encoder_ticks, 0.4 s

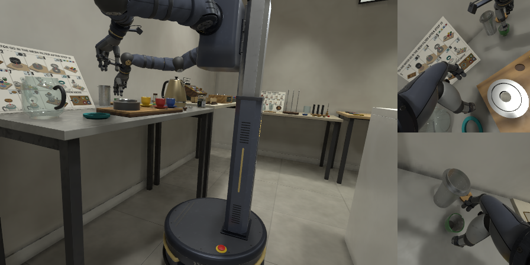R joints 66 9 -72 63 26 -87 85, 680 -77 881, 0 0 -100, 83 -56 0, 74, tips 15 2 125, 24 92 126, 7 92 125, -10 40 66, -22 39 59. L joints 67 66 -68 129 55 -73 53, 478 225 1002, 0 -1 -100, -98 18 0, 69, tips 15 -5 125, 24 -88 125, 6 -89 126, -10 -40 66, -21 -39 60. Torso joints 712. Base. Camera -228 1029 931, 32 -93 -19, -94 -34 7
2793,2152,1229,2766,2339,1061,3013,74,15,2,125,24,92,126,7,92,125,-10,40,66,-22,39,59,2815,2799,1280,3521,2676,1212,2654,69,15,-5,125,24,-88,125,6,-89,126,-10,-40,66,-21,-39,60,712,0,0,2048

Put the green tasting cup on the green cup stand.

2792,2140,1228,2744,2333,1067,3020,75,15,3,125,24,91,126,7,91,125,-10,41,66,-21,39,59,2811,2810,1282,3519,2677,1219,2651,69,15,-5,125,24,-88,125,6,-89,126,-10,-40,66,-21,-39,60,712,0,0,2048
